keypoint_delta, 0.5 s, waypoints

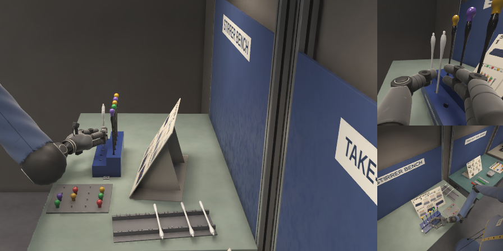R -353 740 1916, 43 1 90, 90 -3 -43, 14, tips 0 -19 177, 15 17 178, -15 17 178. Base. Camera 866, 1 34 94, 100 -3 0

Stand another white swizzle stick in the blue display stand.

R507459395510567484481546504t500509497i500493498m500493498 B500500500
